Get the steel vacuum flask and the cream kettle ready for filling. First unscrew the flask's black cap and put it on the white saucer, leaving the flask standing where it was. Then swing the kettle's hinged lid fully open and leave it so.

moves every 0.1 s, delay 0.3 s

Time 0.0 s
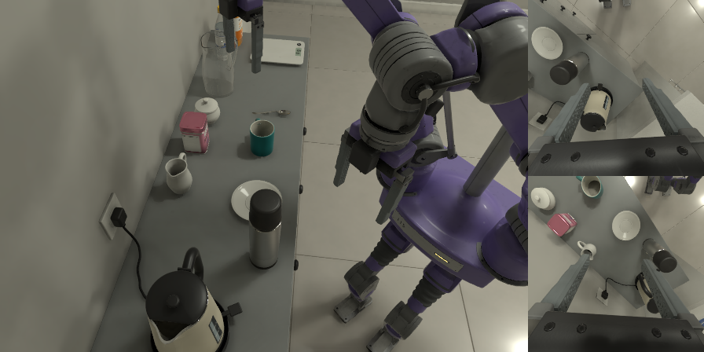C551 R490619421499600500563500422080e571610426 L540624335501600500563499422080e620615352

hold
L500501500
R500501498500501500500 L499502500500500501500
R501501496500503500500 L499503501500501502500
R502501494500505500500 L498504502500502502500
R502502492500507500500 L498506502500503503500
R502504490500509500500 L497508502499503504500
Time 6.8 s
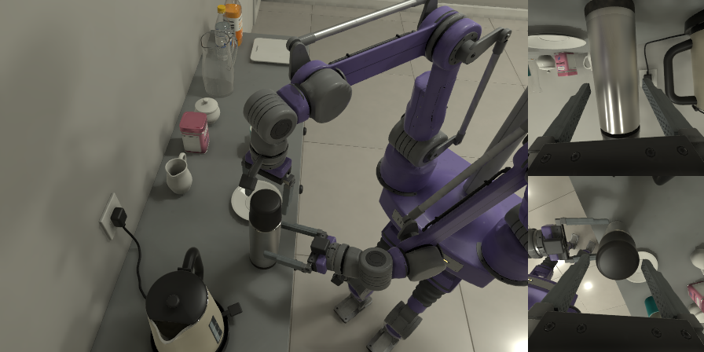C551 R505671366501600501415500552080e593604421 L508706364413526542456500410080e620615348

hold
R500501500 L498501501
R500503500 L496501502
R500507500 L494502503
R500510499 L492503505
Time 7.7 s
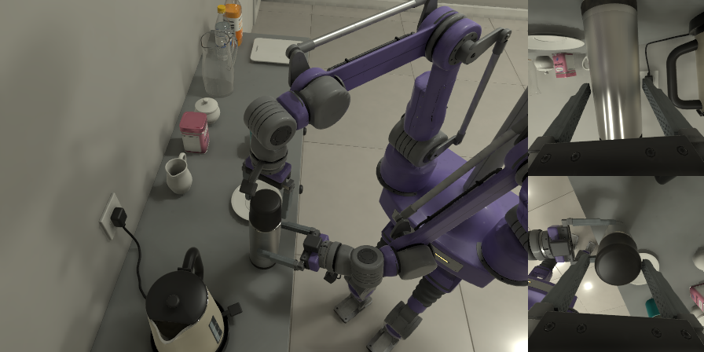C551 R505675366501600501415500552080e592604421 L504707367413526542456500410080e617617349

R500511500 L489503505
R500510499 L491502505
R500508499 L494502504
R500505499 L496502502
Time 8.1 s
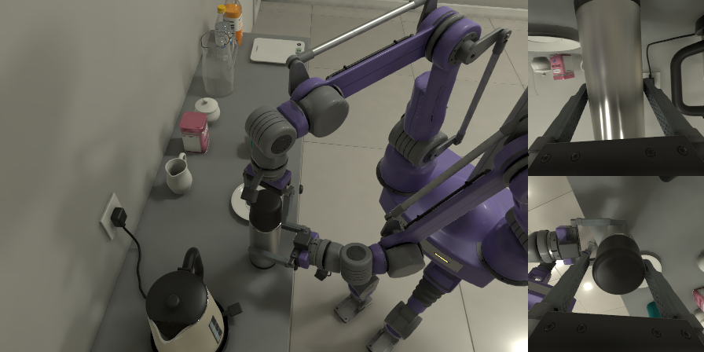C551 R506679366501600501415500552080e592604421 L499709369413526542456500410080e614619349

R500502500
hold
hold
L500500500500500500460
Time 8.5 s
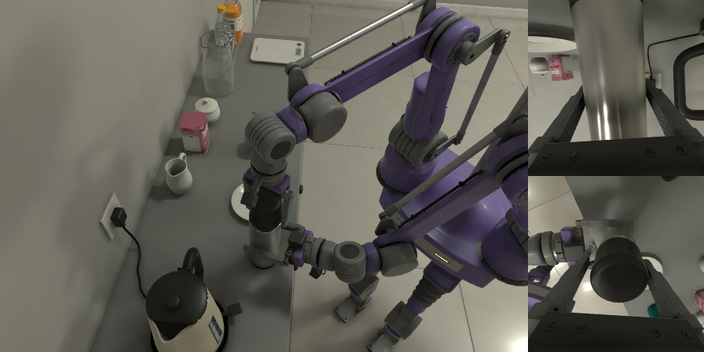C551 R506682365501600501415500552080e592604420 L497709370413526542457500410080e612620350

L500500500500500500460
L500500500500500500460
L500499500500500500460
L500499500500500500490
L500500500500500500490
L501500500500500500490
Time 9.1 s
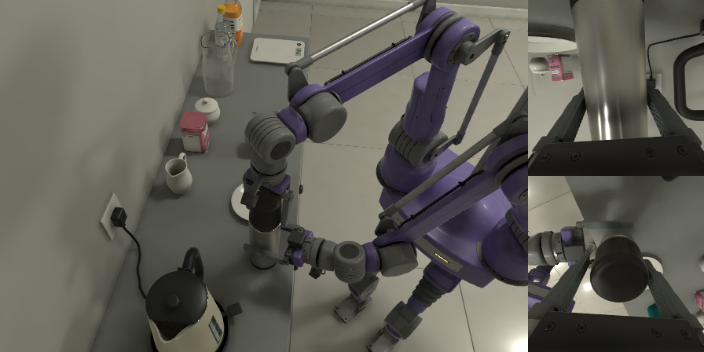C551 R506682365501600501415500552080e592604420 L497709370413526542456500410074e612620350

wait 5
R499500502499500501500
R499500503499500501460
R500500503500500500460
R500500501500500500460
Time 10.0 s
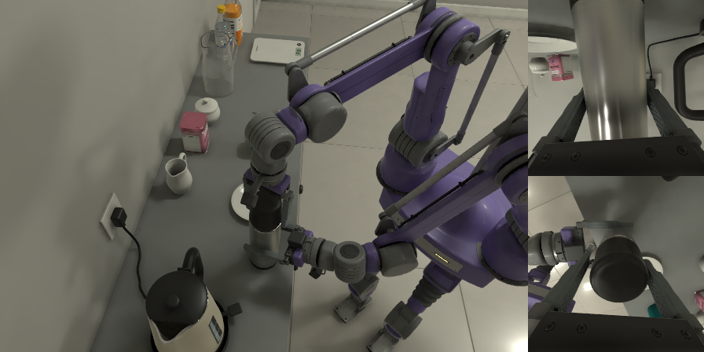C551 R505682365501600501415500552080e592604420 L497709370413526542457500410074e612620350

R500500500500500500460
R500500500500500500490
R500500500500500500490
R500500500500500500490
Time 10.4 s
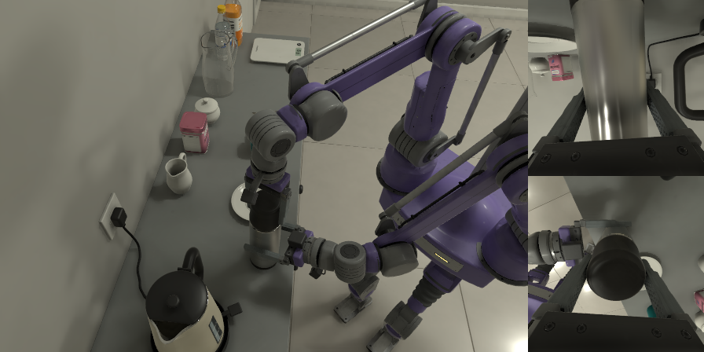C551 R505682366500600500415500552071e593604421 L497709370413526542456500410074e612620350

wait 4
R500500500500498500500
R500500500500496500500
R500500500500493500500
R500500500500489500500
R500500500500485500500
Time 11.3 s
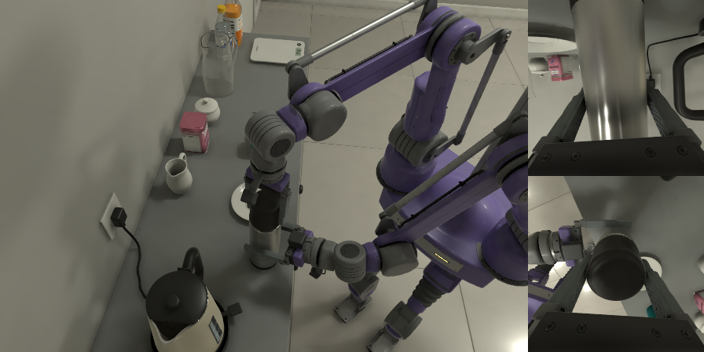C551 R505682366500600500414500551071e592604421 L497709370413526541457500410074e612620350

R500500500500483500500
R500500500500481500500
R500500500500479500500
R500500499500477500500
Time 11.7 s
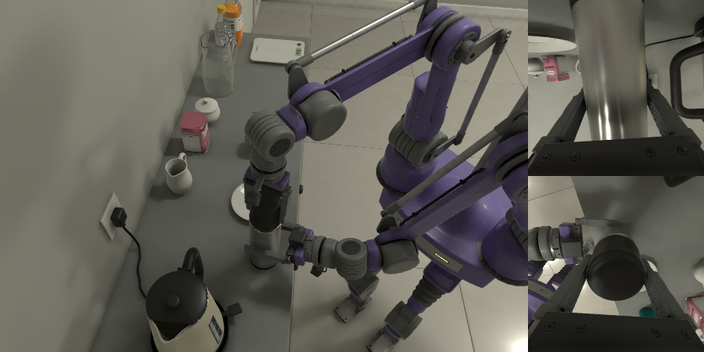C551 R505682366500600500409500541071e592604421 L497709369411526538460500408074e612620351

R500500499500477500500
R500500499500478500500
R500500500499479500500
R500500500499480500500
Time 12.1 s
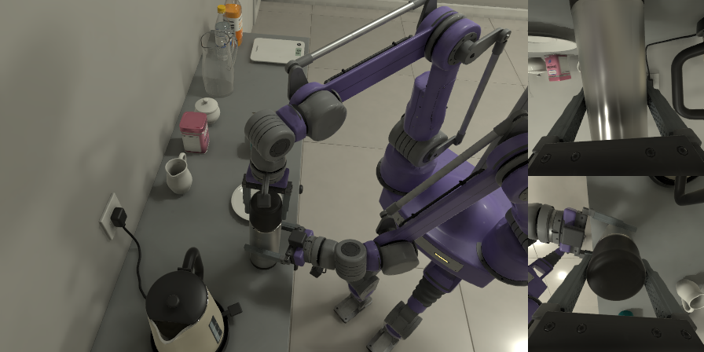C551 R505682367500600501401500515071e592604421 L497709370412526540458500409074e612620350

R501500500500481500500
R501500499500481500500
R501500500500481500500
R500500500500481500500
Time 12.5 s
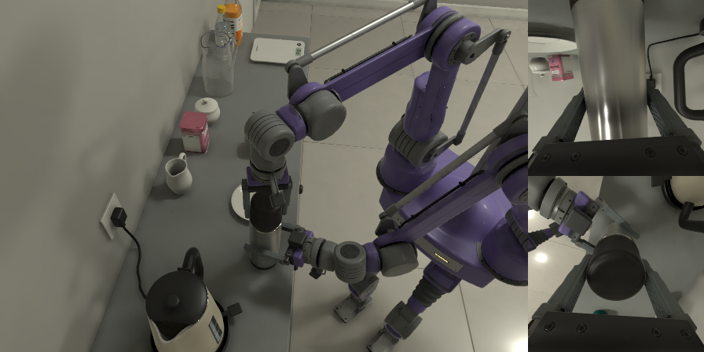C551 R505682367500600500401500484071e592604421 L497709370413526542456500410074e612620350

R500500500500481500500
R500500500500481499500 L499500500500500499500
R501500500500482500500
R501500500500489500500
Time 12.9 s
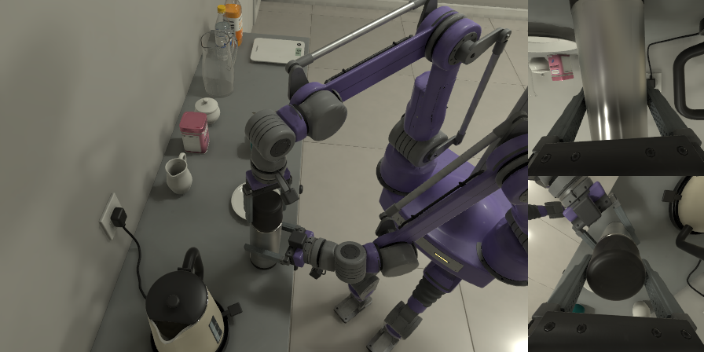C551 R505682367499600500412500453071e592604421 L497709370413526542457500410074e612620350

hold
hold
R501501500500492499500
R501501500500484499500
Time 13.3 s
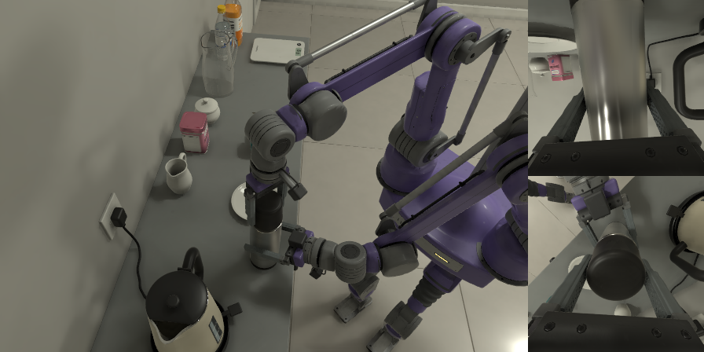C551 R505682367499600500421500439071e592604421 L497709370413526542457500410074e612620350

R501501500500481500500
R501501500500480499500
R501501500500480499500
R502501500500481499500
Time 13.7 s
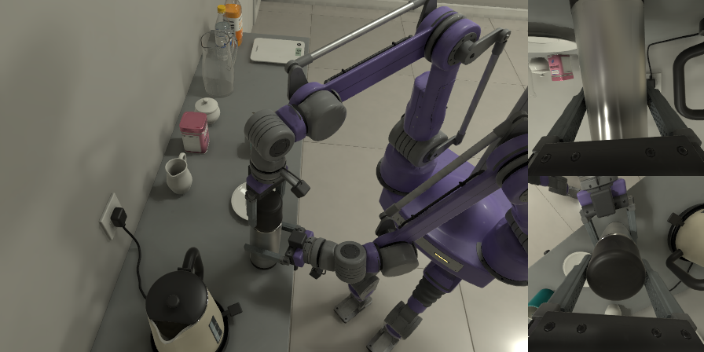C551 R505682367499600500431500427071e592604420 L497709370413526542457500410074e612620350

R502501500500481499500
R502500500500480499500
R501500501500480499500
R501500501500480499500
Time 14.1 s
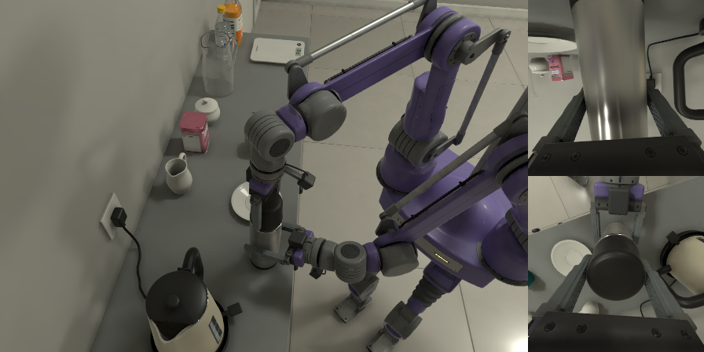C551 R504682367499600500459500409071e592604421 L497709370413526542457499410074e612620350

R501500501500481499500
R502500500500481499500
R502500500500480499500
R502501500500480499500
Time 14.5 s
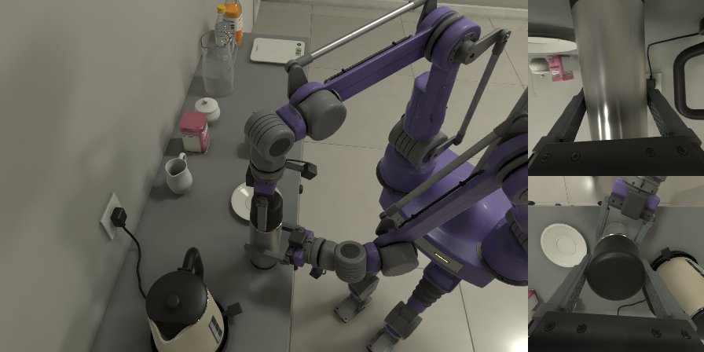C551 R504682367499600500487500401071e592604421 L497709370413526542457499410074e612620350

R501500501500481499500
R501500501500481499500
R501500501500480499500
R501500501501480499500
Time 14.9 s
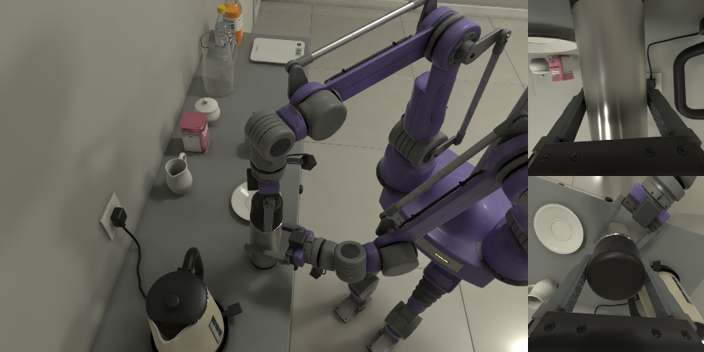C551 R504682367499600500513500401071e592604421 L497709370413526542457499410074e612620350

R501500501501481499500
R502500501501481499500
R502500501500480499500
R502500502500480499500
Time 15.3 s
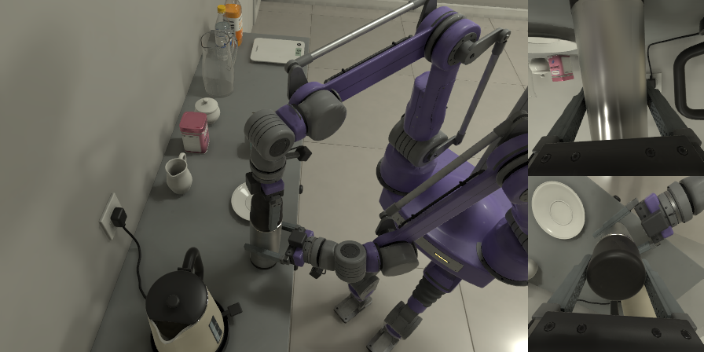C551 R504682367499600499545500411071e592604420 L497709370413526542457499410074e612620350

R501500501501481499500
R501500501501481499500
R501499501501480499500
R501499501501480499500
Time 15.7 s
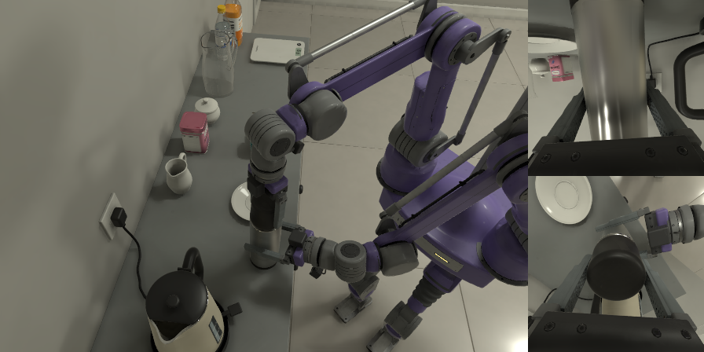C551 R504682367499600499566500425071e592604421 L497709370413526542457499410074e612620350

R501500501501481499500
R501500502501481499500
R501500502500481499500
R501500502501481499500
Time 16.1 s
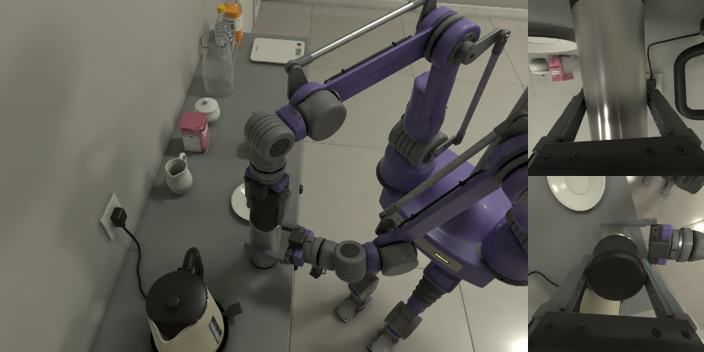C551 R504682366499600499587500451071e592604420 L497709370413526542457499410074e612620350

R501500501501480500500
R501500501501480500500
R501499501501481499500
R501499502501481499500
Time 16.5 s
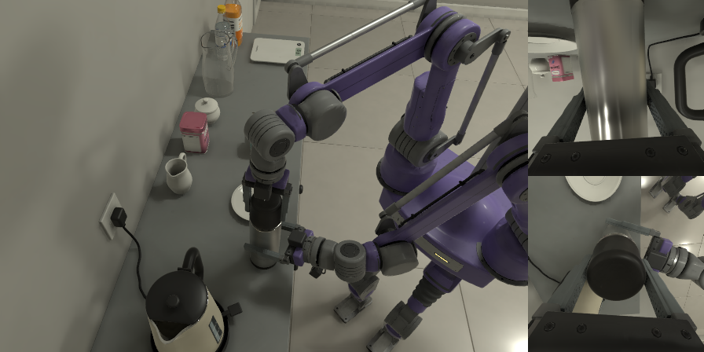C551 R504682366500600499598500479071e592604420 L497709370413526542457499410074e612620350

R501499502501480500500
R501499502501480500500
R500500502501481499500
R500500502501481499500
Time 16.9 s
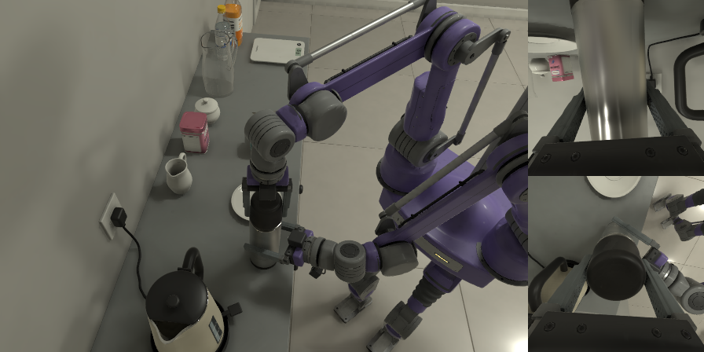C551 R504682366500600499600500504071e592604420 L497709370413526542457499410074e612620350

R500500502501481500500
R500500502501482500500
R500500502501488500500
hold
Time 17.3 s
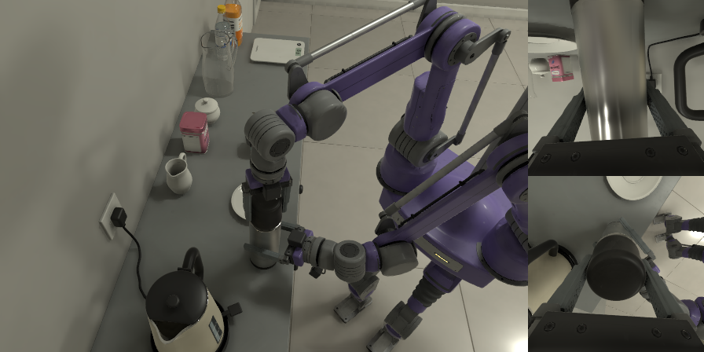C551 R504682366500600499593500536071e592604421 L497709370413527542457499410074e612620350

hold
R500500501501492500500
R500500501501484500500
R500500501501481500500
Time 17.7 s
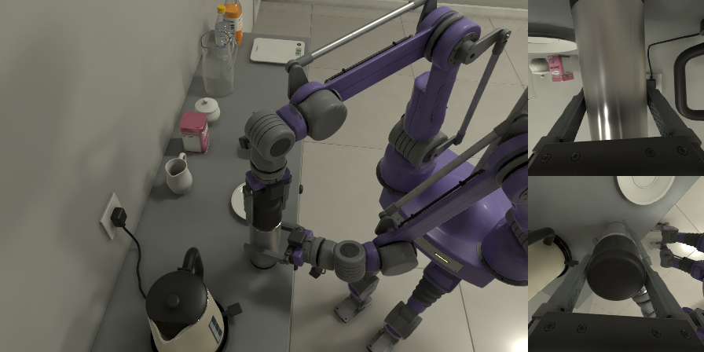C551 R504682366500600499589500546071e592604421 L497709370413527542457499410074e612620350

R500500502501481500500
R500500502501481500500
R500500502500481500500
R500500501501481500500
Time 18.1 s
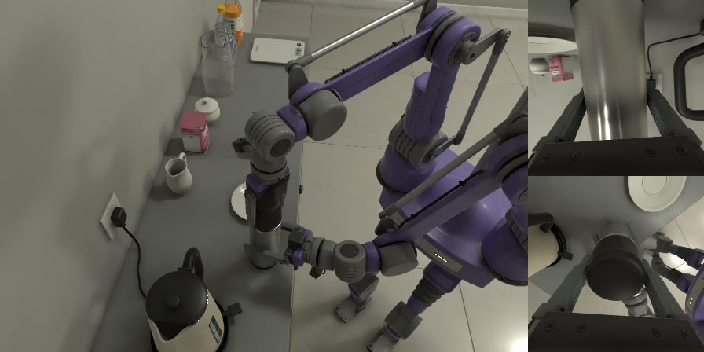C551 R504681366500600500573500568071e592604420 L497709370413527542457500410074e612620350

R500500501501480500500
R500500501500480500500
R499500501500481500500
R499500501501481500500
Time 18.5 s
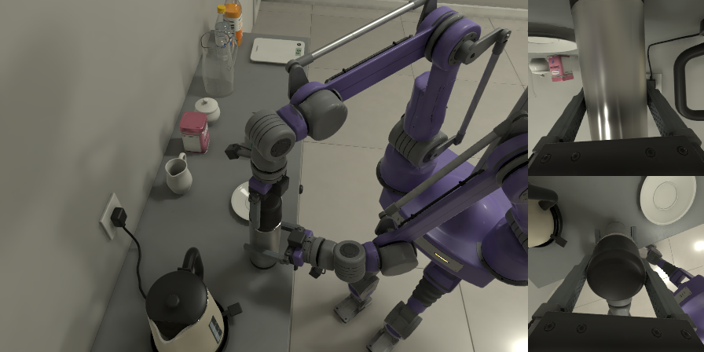C551 R504681366500600500554500584071e592604421 L497709370413526542457500410074e612620350

R500500501501480500500
R500500501500480501500
R500500501500481501500
R499500501500481500500
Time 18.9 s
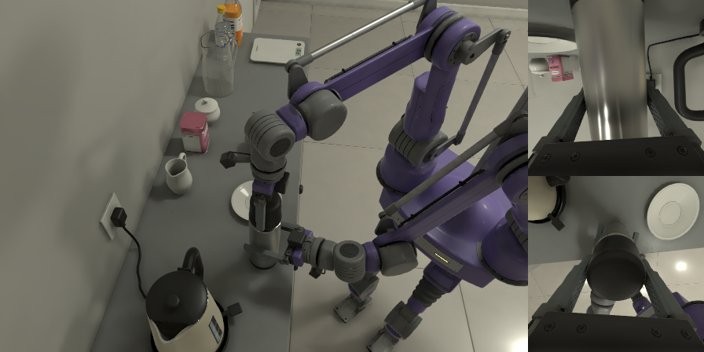C551 R505681366501600500527500596071e592604420 L497709370413527542457500410074e612620350

R499500500500481500500
R499500500500483500500
R500500500500486501500
R500500501500489501500
